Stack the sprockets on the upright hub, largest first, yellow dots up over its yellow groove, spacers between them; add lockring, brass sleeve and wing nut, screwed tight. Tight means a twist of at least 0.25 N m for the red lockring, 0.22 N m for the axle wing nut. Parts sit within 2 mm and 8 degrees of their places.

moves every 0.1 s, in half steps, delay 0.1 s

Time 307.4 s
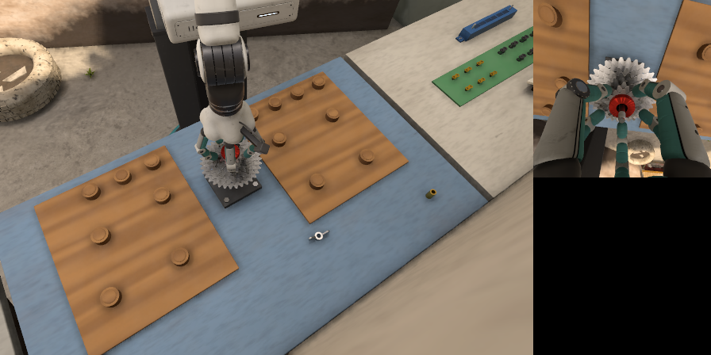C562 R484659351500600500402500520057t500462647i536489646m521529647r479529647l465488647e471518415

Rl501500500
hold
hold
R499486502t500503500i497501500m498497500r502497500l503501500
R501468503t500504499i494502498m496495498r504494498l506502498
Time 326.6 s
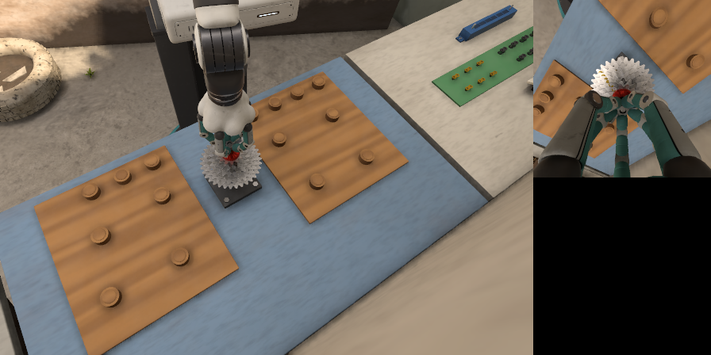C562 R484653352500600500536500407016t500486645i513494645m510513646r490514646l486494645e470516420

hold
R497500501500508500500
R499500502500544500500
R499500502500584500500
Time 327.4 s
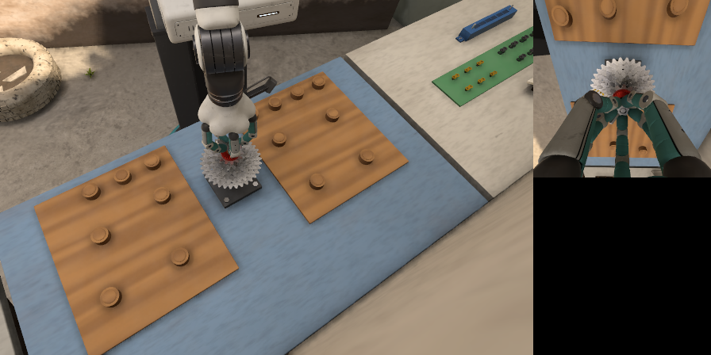C562 R485654352500600500458500409016t500486645i513493645m510513646r490514646l487495645e471516419

R500500500500608500500
R498500499500608500500r505492495
R498500499500608500500i497507497l504503497
R497500501500610500500
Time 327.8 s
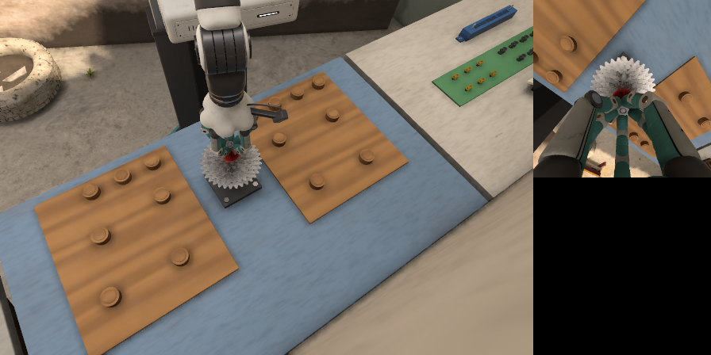C562 R485654351500600500406500467016t500486645i513493645m510513646r490514646l487495645e471516419

R497500501500610500500
R497500501500608500500r505492495
R497500501500608500500l504504498
R497500501500602500500i496508497
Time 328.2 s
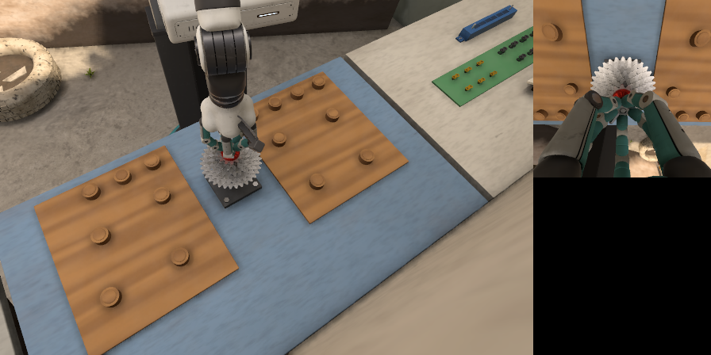C562 R485654351500600500410500545015t500486645i513493645m510513646r490513645l487494645e471517419

R497500501500564500500
R497500501500524500500
Ri497508497l504503498
hold
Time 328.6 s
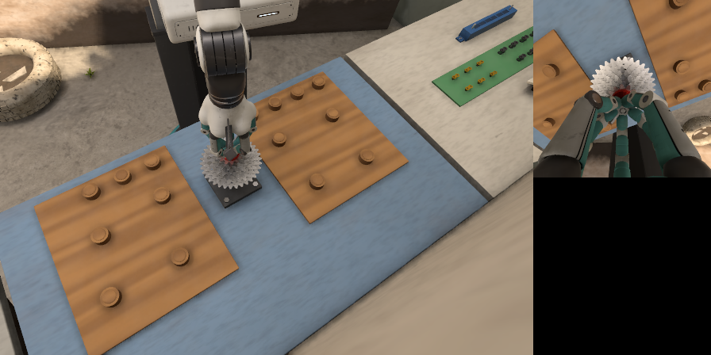C562 R485654351500600500434500575015t500486645i513493645m510513646r490513645l487494645e471517419

Ri497504498m495495497r504494497l503503498
Rt500501500i499502500m498498499r501498499l501501500
Rt500499500i501500500m501500500r500501500l499500500
Rm500501500
Rt500499500i501500500m500501500r500501500l499500500
Rt500499500i502500500m500501500r499501500l498500500
Rt500497500i504500500m502502500r498502500l496500500
Rt500492501i509499501m504506500r496506500l490498501
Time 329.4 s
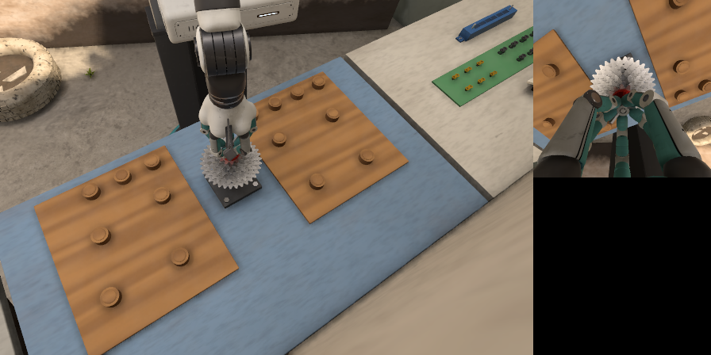C562 R485654351500600500434500575019t500484645i514492645m511515646r489515646l486493645e471517419

Rt500488501i515498501m506508500r494508500l484497501
Rt500487501i520498501m507510500r492510501l484497501
Rt500487501i519497501m507510501r492511501l487497501
Rt500488501i512497501m507510501r492511501l490497501
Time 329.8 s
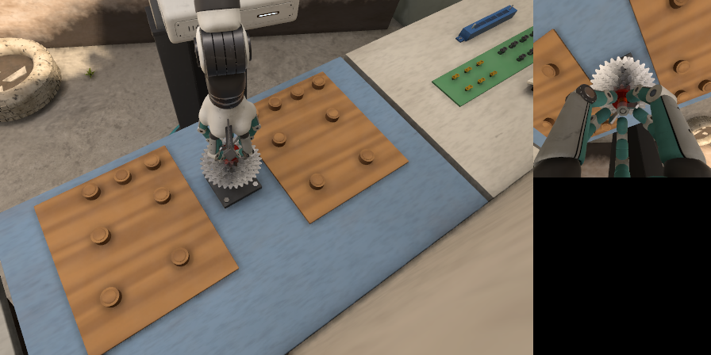C562 R485654351500600500434500575039t500472646i527490646m516522646r484522646l472491646e471517418

Rt500488500i508497500m507510500r493510500l490497500
Rt500488500i507497500m507510500r493510500l489496500
Rt500489500i509497500m507510500r493510500l489496500
Rt500490500i509497500m506509500r494509500l490496500
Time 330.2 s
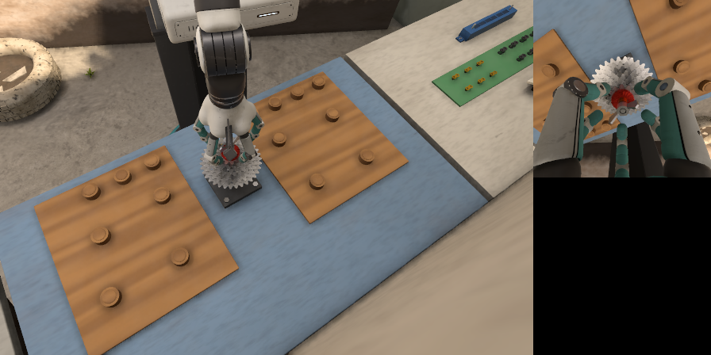C562 R485654351500600500434500575069t500457647i541487646m525534647r475534647l460487647e471517418

Rl493498500
Rr498503500
hold
hold
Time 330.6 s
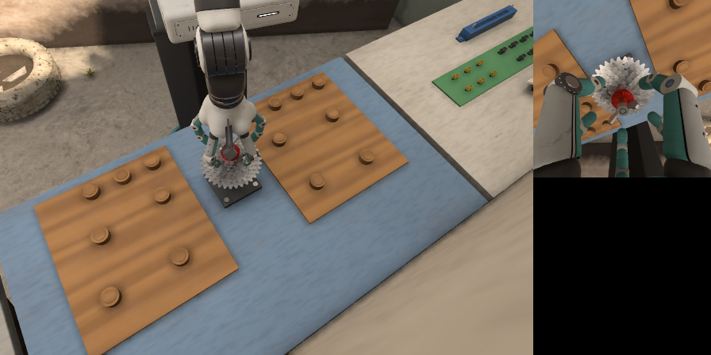C562 R485654351500600500434500575089t500447647i550484646m531542647r469543647l450484647e471517419

R497498503
R486494510
R474490519
R462490523
R455494520
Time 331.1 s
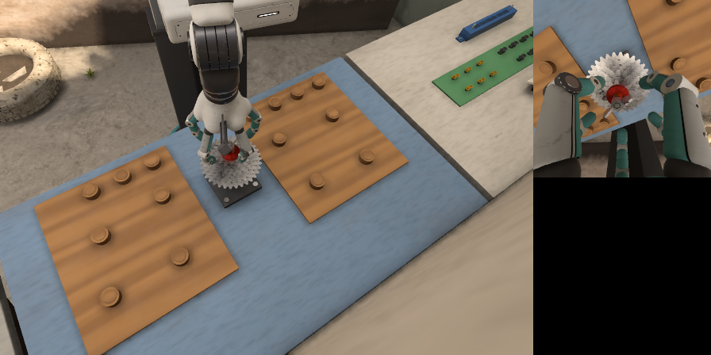C562 R481653353500600500434500575089t500447647i550484646m531542647r469543647l450484647e470516421

R454498518
R455498518
R464498525
R475500536
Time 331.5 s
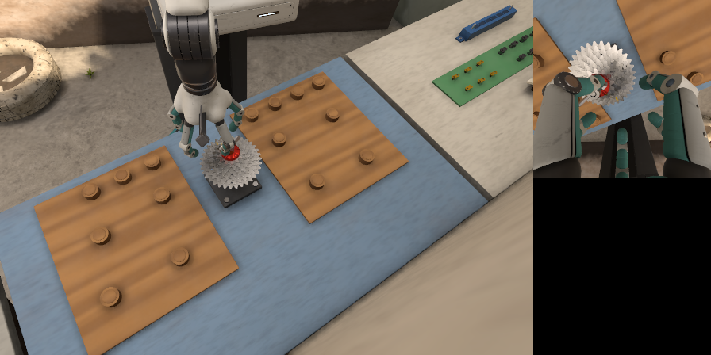C562 R472652357500600500434500575090t500445647i550484646m531542647r469543647l450484647e467515425

R492500542
R506500542t500504500
R522498535
R533498522t500504500
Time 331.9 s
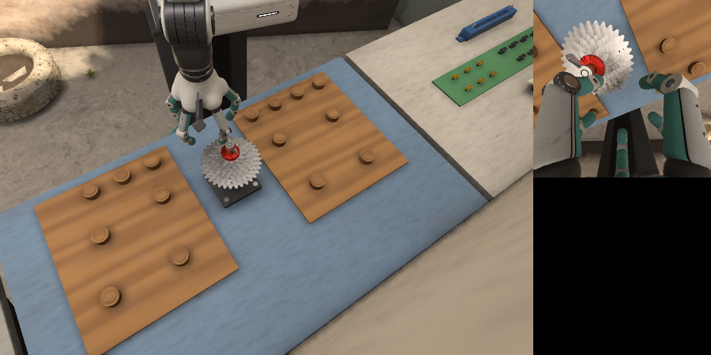C562 R472653365500600500434500575090t500446647i550484646m531542647r469543647l450484647e466513430

R539498505
R539500490
R530500474
R517500464t500498500
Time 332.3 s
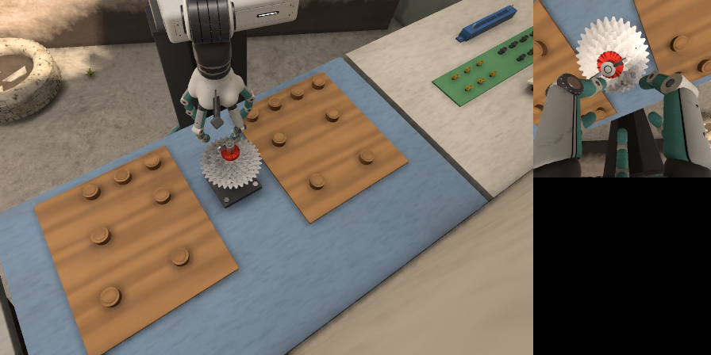C562 R479653365500600500434500575087t500451647i550484646m531542647r469543647l450484647e468513431

R499500460t500496500
R486500461t500495500
R470500470t500494500
R461498484
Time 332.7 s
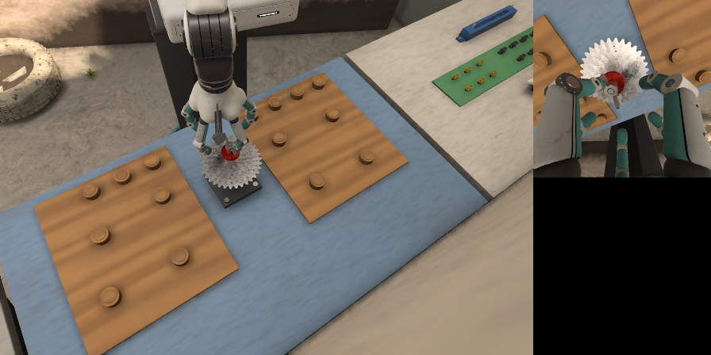C562 R479653357500600501434499575088t500448646i550484646m531542647r469543647l450484647e469514425

R457498502t500497500
R460498518
R472500532t500502500
R486500540t500504500
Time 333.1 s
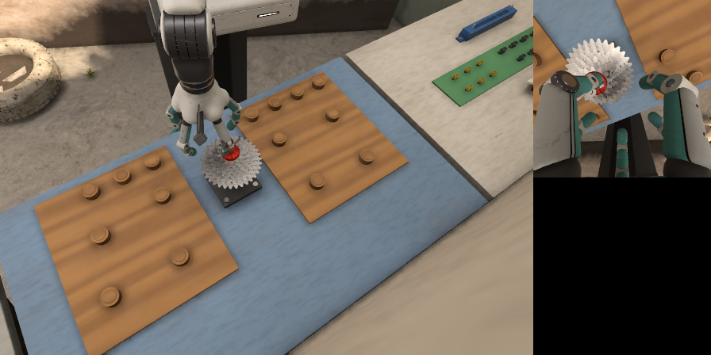C562 R471653358500600500434500575093t500442647i550484646m531542647r469543647l450484647e467514425

R502500543t500505500
R516498539t500506500
R531498528t500506500
R538498513t500504500
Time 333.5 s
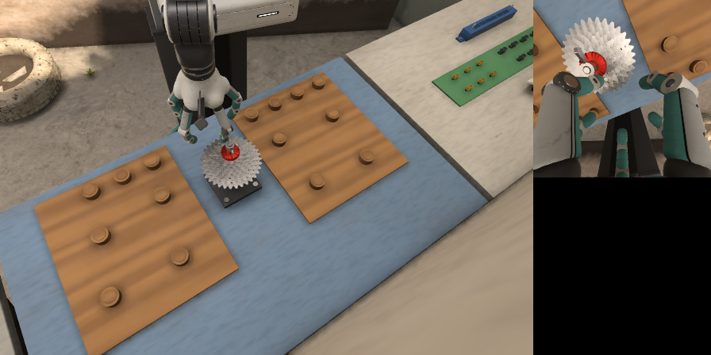C562 R473653366500600500434500575090t500447647i550484646m531542647r469543647l450484647e466513431

R540500495t500502500
R534500480
R520500467t500498500
R506500460
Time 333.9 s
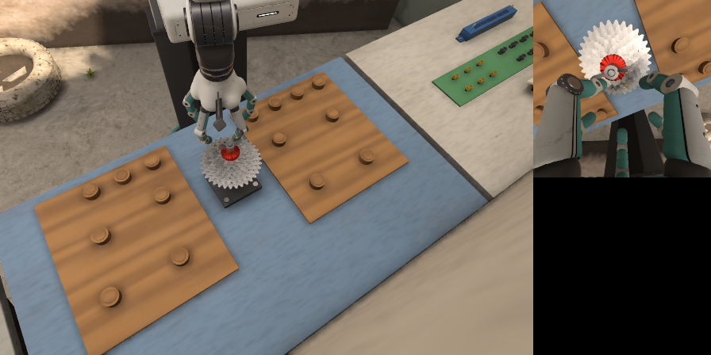C562 R480653364500600500434500575086t500452646i550484646m531542647r469543647l450484647e468513430

R489500460t500495500
R478500465t500494500
R482498479t500494500
hold
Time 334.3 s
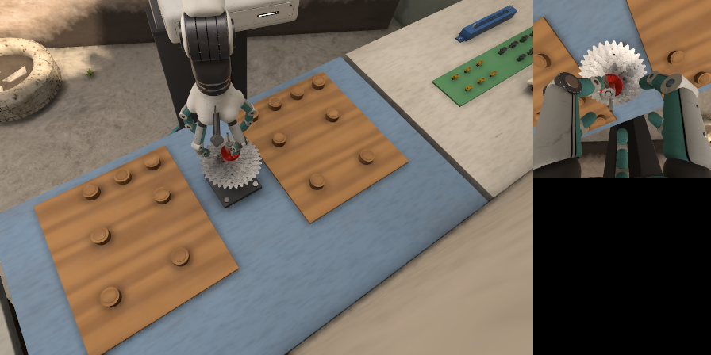C562 R479653356500600501434500575089t500447646i550484646m531542647r469543647l450484647e468515424

hold
Rt500499501
R495500502t500500501
R480500502t500501501
R465500505t500502500
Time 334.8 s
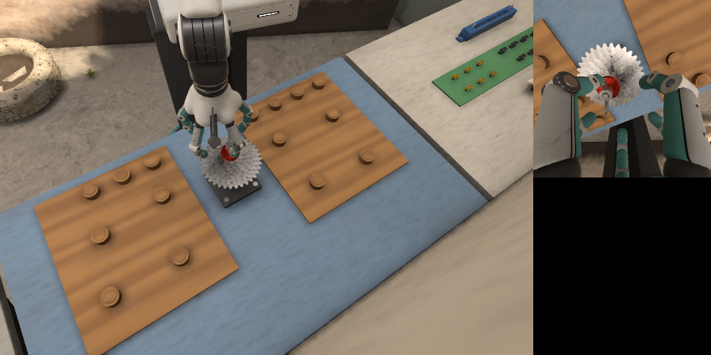C562 R478653356500600500434500575091t500444647i550484646m531542647r469543647l450484647e468515424

R459500513t500503500
R465500526
R480498538t500504500
R496498543t500505499
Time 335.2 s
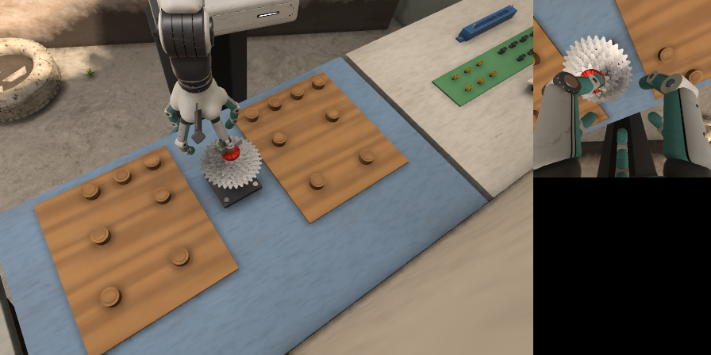C562 R471653359500600500434500575091t500444647i550484646m531542647r469543647l450484647e466514426

R513498541
R527500533t500505499
R536500517
R540500499
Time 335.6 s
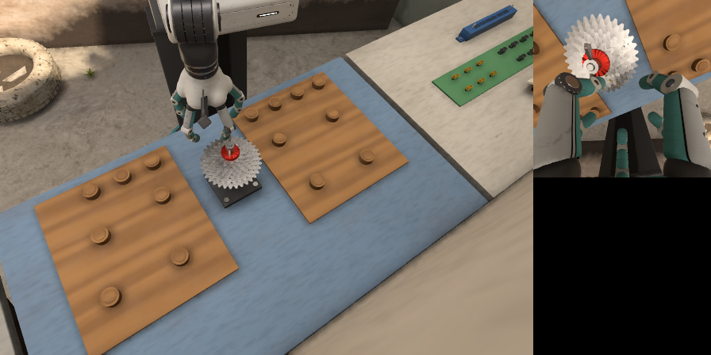C562 R474653367500600500434500575088t500449646i550484646m531542647r469543647l450484647e466513432

R536500483
R525500471t500498500
R509498461
R495498460t500495501
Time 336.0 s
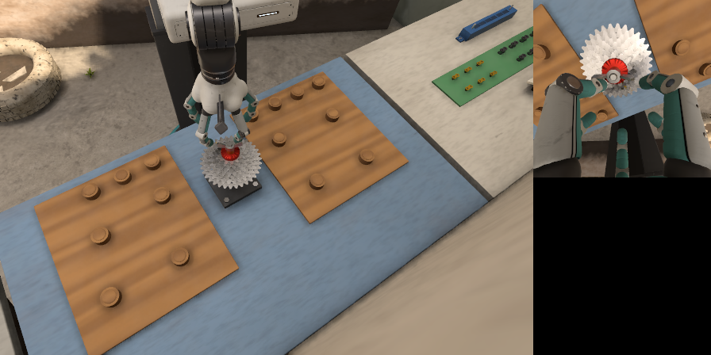C562 R481653363500600500434499575086t500452646i550484646m531542647r469543647l450484647e468514429

R478498465t500494501
R467500474t500494501
R459500490t500496501
R457500508t500498500
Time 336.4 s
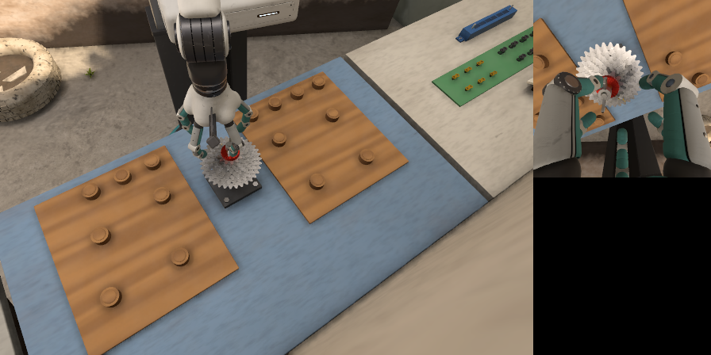C562 R477653356500600501434500575090t500445647i550484646m531542647r469543647l450484647e468515424

R464498524
R475498536t500502500
R492498542t500504500
R506500542t500506500
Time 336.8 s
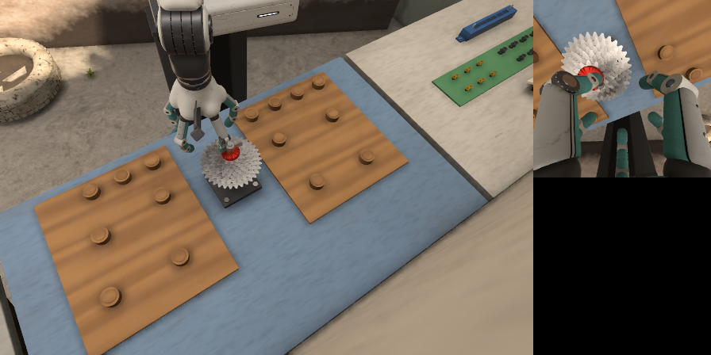C562 R470653361500600500434500575093t500442647i550484646m531542647r469543647l450484647e466514427

R524500536t500507499
R534500525t500506499
R539498505
R537498490t500501500
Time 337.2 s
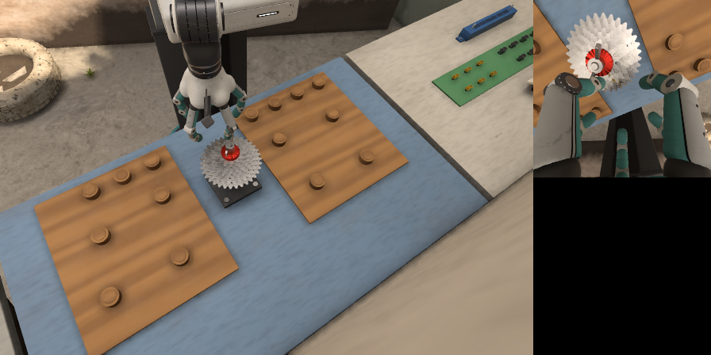C562 R476653367500600500434500575088t500449646i550484646m531542647r469543647l450484647e467513432

R529500476t500499500
R519500469
R506500466t500496501
R497500467t500494501
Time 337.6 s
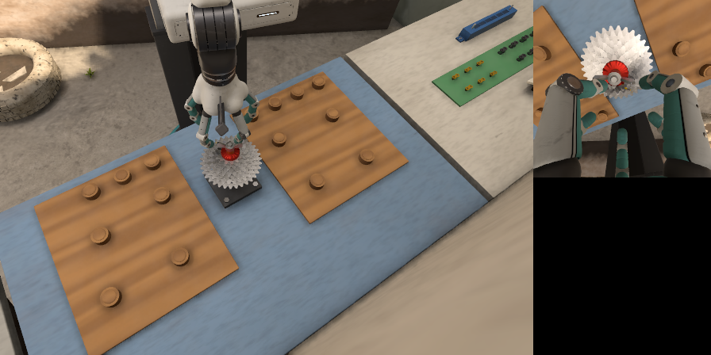C562 R481653362500600501434499575085t500454645i550484646m531542647r469543647l450484647e469514428

R490500473t500491502
R485500476t500488502
R485500478t500486502
R486500478t500485502
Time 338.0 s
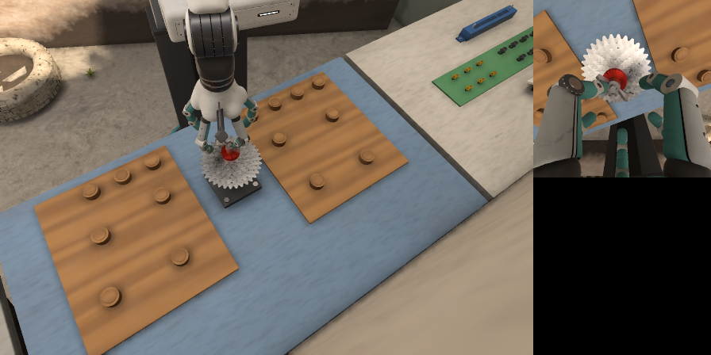C562 R480653359500600501433499574084t500455646i550484646m531542647r469543647l450484647e469515425

Rt500484502
R490500480t500483501
Rt500482501
Rt500482501
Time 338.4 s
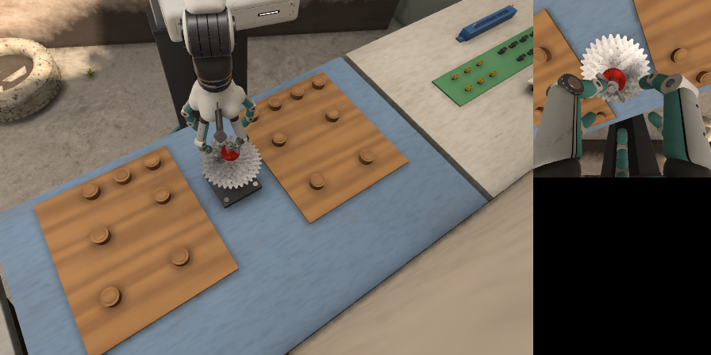C562 R480653359501600501431499573086t500452646i550484646m531542647r469543647l450484647e469515424

Rt500481501
Rt500480501
R495500479t500480501
R501500485t500475500i504499500m502503500r498503500l496499500
R507498492t500470499i507498500m505506500r496506500l493498500
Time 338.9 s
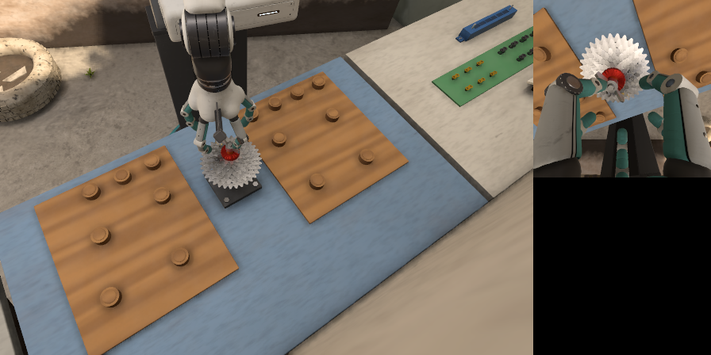C562 R480653359501600501431499573087t500450646i550484646m531542647r469543647l450484647e468515424

R510488497t500467497i510497500m506508500r494508500l490497500
R510472501t500471495i511496500m507509500r493509500l489496500
R505452510t500497500i511496501m507510500r493509500l489496500
R497434514t500508503i510496501m506509500r494509500l490496500
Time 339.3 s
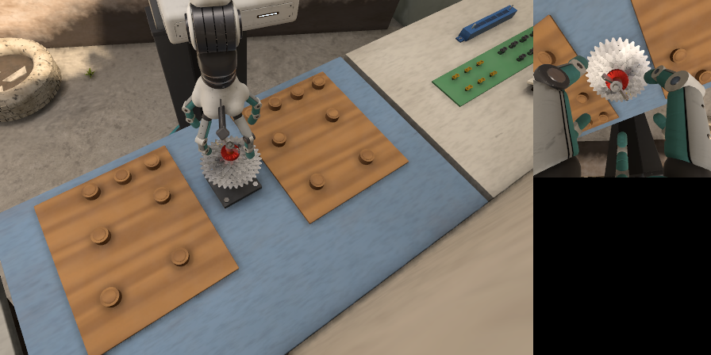C562 R482649359500600500433500575126t500414643i561480646m538551647r462552647l439480647e469514428

R493422525t500512503i507498500
R491416537t500507501
R491424544t500504500
R491436539
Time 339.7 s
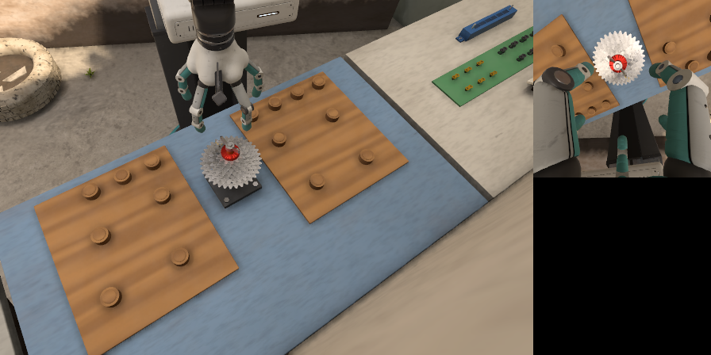C562 R481633365500600500434500575130t500426646i569478647m542559647r458559647l431477647e466511444

R493456527
R494474517
R497488509
hold
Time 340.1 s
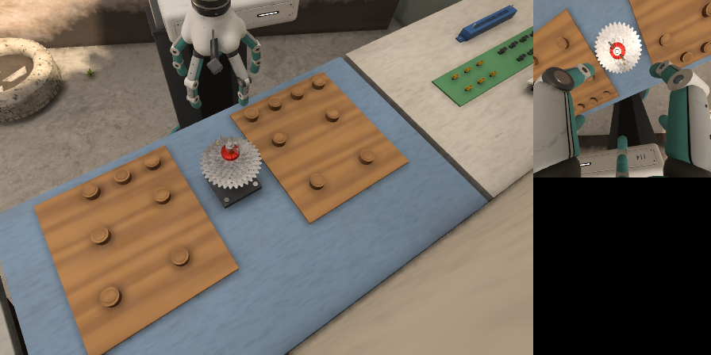C562 R480625371500600500434500575129t500427646i570478647m542559647r458559647l431477647e463512457

hold
hold
hold
R498500499
R499500497
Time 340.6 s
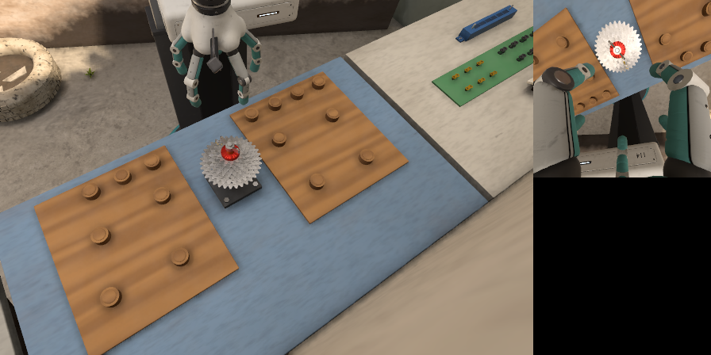C562 R480624371500600500434500575129t500427646i570478647m542559647r458559647l431477647e463512458

hold
hold
hold
hold
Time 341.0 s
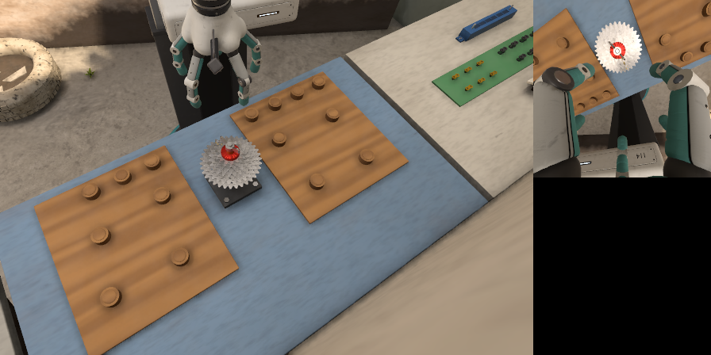C562 R480624370500600500434500575129t500427646i570478647m542559647r458559647l431477647e463512457

hold
hold
hold
hold
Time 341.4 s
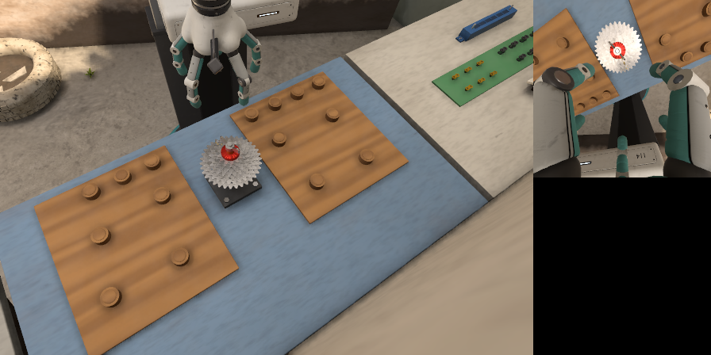C562 R480624370500600500434500575129t500427646i570478647m542559647r458559647l431477647e463512457

hold
hold
hold
hold
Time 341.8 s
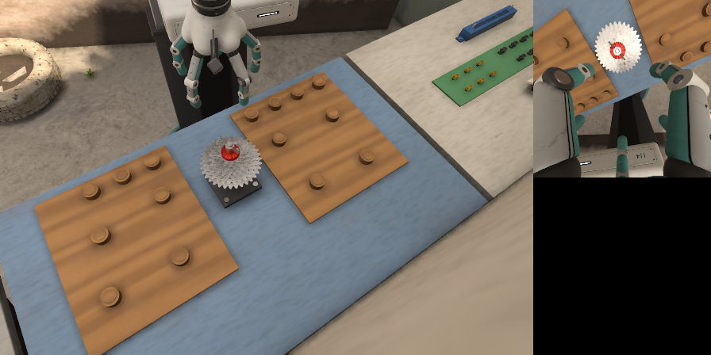C562 R480624370500600500434500575129t500427646i570478647m542559647r458559647l431477647e463512457

done
